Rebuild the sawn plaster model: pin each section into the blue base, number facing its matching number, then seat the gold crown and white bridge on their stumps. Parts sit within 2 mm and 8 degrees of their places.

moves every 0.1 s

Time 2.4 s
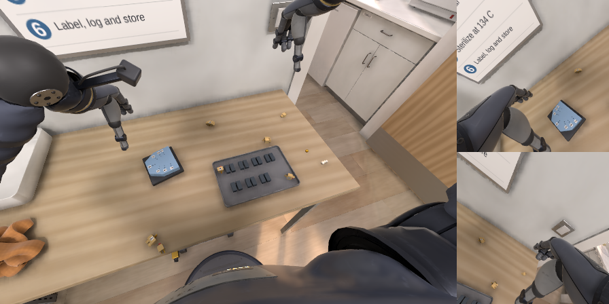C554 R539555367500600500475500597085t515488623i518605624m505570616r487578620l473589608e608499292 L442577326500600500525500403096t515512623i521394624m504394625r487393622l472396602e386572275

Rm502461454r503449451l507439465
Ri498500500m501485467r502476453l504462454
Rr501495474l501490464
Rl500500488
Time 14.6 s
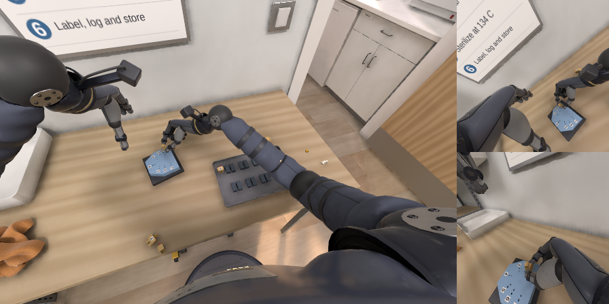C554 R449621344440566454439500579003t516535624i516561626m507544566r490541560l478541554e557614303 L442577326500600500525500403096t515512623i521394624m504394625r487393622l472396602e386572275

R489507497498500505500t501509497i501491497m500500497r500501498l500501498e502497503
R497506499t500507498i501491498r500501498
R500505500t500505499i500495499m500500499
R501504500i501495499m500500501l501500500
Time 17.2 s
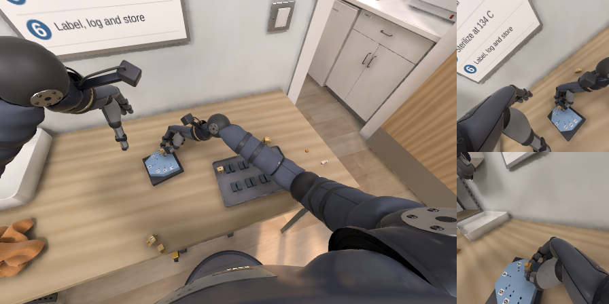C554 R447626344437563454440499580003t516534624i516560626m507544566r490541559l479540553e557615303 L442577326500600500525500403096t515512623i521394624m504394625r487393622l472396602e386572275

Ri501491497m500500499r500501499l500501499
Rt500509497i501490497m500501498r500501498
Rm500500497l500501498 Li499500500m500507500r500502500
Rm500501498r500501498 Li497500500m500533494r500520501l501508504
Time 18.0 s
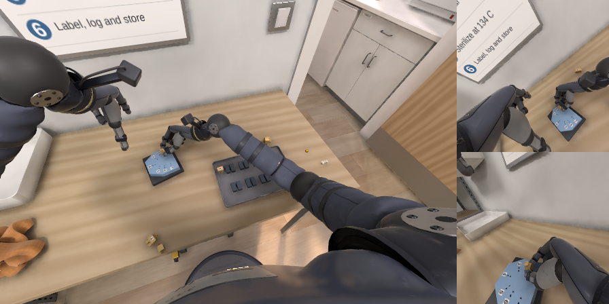C554 R447626344437563454440499580003t516535624i516560626m507545563r490543556l478541551e557615303 L442577326500600500525500403072t515512623i515395624m506456582r489460576l479461579e386572275

Lm500503492r501502486l501504474
Lm500500494r500500498l500500491
Lr500500498
Rm500500499 Lt500498500i500504501r500499496l500500496
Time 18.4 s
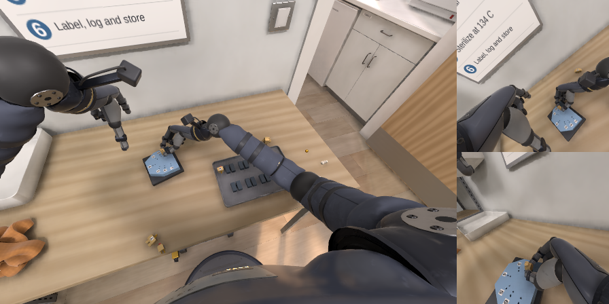C554 R447626344437563454440499580003t516535624i516560626m507545563r490543556l478541551e557615303 L442577326500600500525500403072t515512623i515395624m506456574r490460569l479462563e386572275

Rt500504499i501496499 L500502500500502500500t500490502i500516502
Rt500499500i500501500m500500501 L500505499500506500500t500487501i500517501
Rt500498500i500502500m500500501 L499511498500512500500t500485501i500513501e489503484
Rt500497500i499503500 L498517498500518500500t500489500i500511500
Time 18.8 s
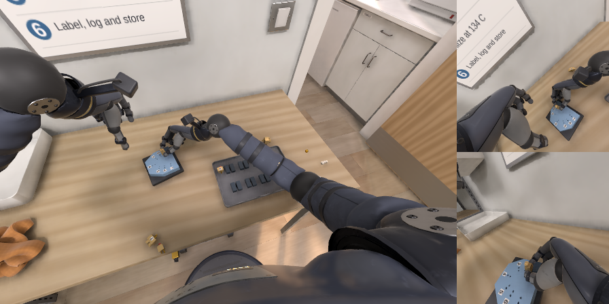C554 R447626344437563454440499580006t516533624i516561626m507545564r490543556l478541551e557615303 L442581326500600500512500401048t515497625i515413626m506456574r490460566l479461560e383573272

R500498500t500496500i499504500 L498522496500523500500t500489500i500512500
R501493500t500496500i499504500 L499524493500526499500t500488500i500510500
R504485501i500504500m500500501r500500501l500500501 L500526489500528498500t500489500i500512500
R508479501t499499500i500501500m500500502r500499502 L501527485499528497500t500490500i500511500
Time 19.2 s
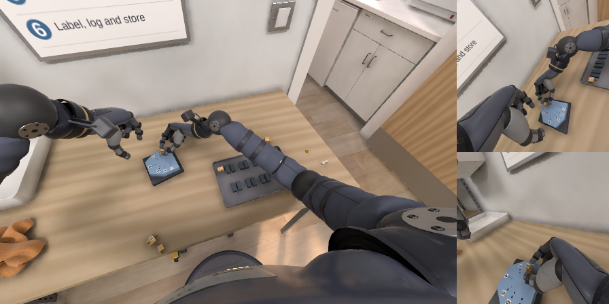C554 R449622344437563454440499580012t516529624i515566626m507545564r490543557l478541552e558614303 L442592322501600499471499404027t515484625i515427626m506456574r490460566l479461560e377578258

R518476500t499499500m500497505r500497504l501498505 L503526478496525494500t500491500i500506500
R529475500m499499504r500499504l500499503 L505526470493521490500t500491500i500504500
R541478501m499498505r500499503l501497504 L507526463489518486500t500496499i500508498l500500499
R549481500m500499504r500500502l501498503 L509526458485516483500t500500499i500502500
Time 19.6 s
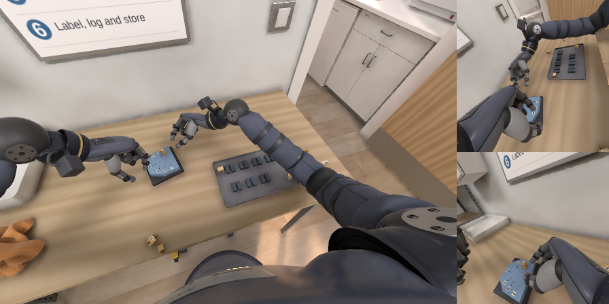C554 R463612344437563455441499581011t515528624i515566626m506543570r490541561l478539556e568612305 L445603307516597484442496418014t515475624i515436625m506456574r490460566l479461560e372581242

R553482501m500499504r500500502l501499503 L509526456484514481500t500496499i500504499
R555482502r500500502 L508527456483513481500t501486497i502511497m500500498r500500498l500499498
R555482502m500501502r500500502 L508528460482513481500t500498500i500498500m500500501r500500501l501500500
R556483501r500500502l500500501 L508530464482513481500i499495501m500500501r500500501
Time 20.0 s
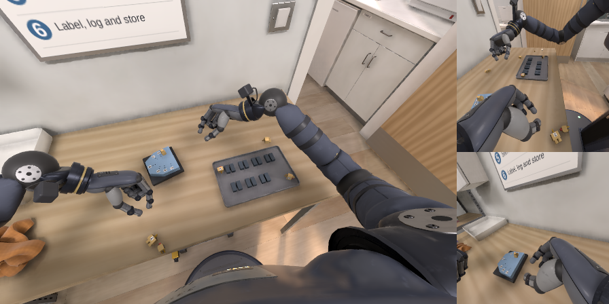C554 R487604345437564455441499581011t515528624i515566626m506543573r490541564l479539558e587608301 L449615288536582455426496433007t516469623i516439624m506456574r490460565l479461559e371583228

R556484500r500500502 L507530471484512483500t499506502l500500501
R556484500m500501501 L507529477487510486500
R556484500r500499501l500501501 L507525481490507490500
R556484500 L505521485494505494500
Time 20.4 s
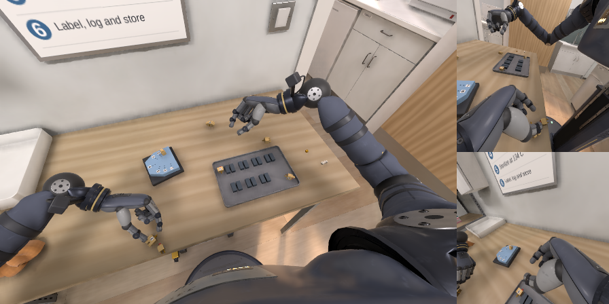C554 R512597344437564455441499581012t515528624i515566626m507544574r490540566l479539560e605601294 L452626277543564436417500444013t515473624i515434625m506456575r490460566l478461559e375590225

R555483500 L504515491
R555484500 L502509495499501500500
R550486501 L501504498
R544487501
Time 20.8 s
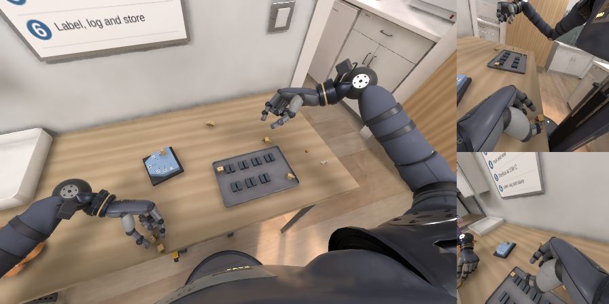C554 R535590344437563455441499580012t515528624i515566626m507544574r490540566l479539560e618592286 L453630275542563435416500446013t515473625i515434625m506456575r490460566l478461559e376593225

R533490501
R522493501
R512496501
hold
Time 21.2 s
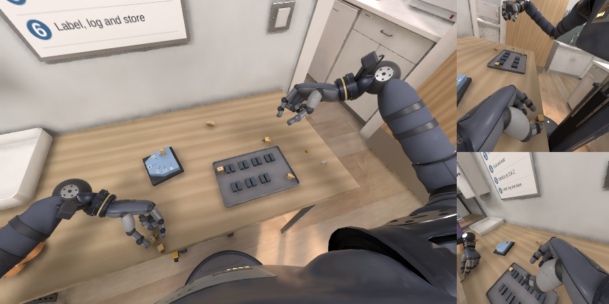C554 R543587344437563454440499580012t515528624i515566626m507544574r490540566l479539560e622589282 L453630275542563435416500446013t515473625i515434625m506456575r490460566l478461559e376593225

hold
L501503497
L503506494
L506509492500499500500
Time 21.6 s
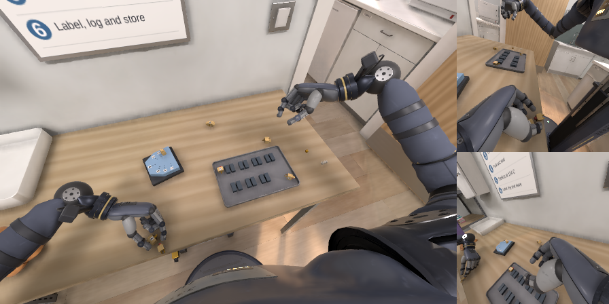C554 R543587344438563454440499580012t515528624i515566626m507544574r490540566l479539560e622589282 L454631273543563435416500445013t515473625i515434625m506456575r490460566l478461559e376593224

L507511491
L506509492
L504505495
hold
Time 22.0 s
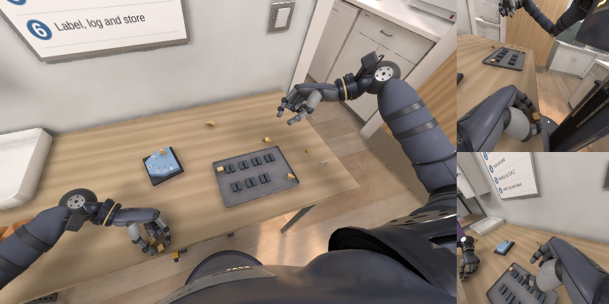C554 R543587345438563454440499580012t515528624i515566626m507544574r490540566l479539560e622589282 L456634271543564436417500445013t515473625i515434625m506456575r490460566l479461559e376593222

Ll500500501
hold
hold
hold
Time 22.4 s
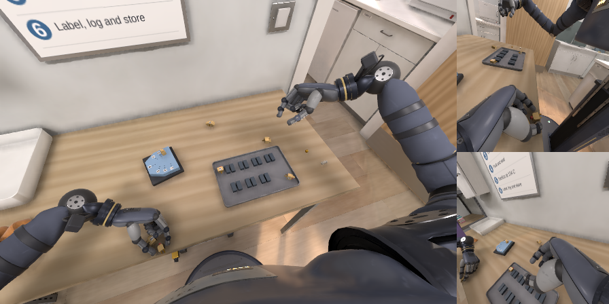C554 R543587345438563454440499580012t515528624i515566626m507544574r490540566l479539560e622589282 L456634271543564436417500445013t515473624i515434625m506456575r490460566l479461559e376593222

L500503498t500494500i500504500
L500504498
Li500505500
Lt499495500i500505500
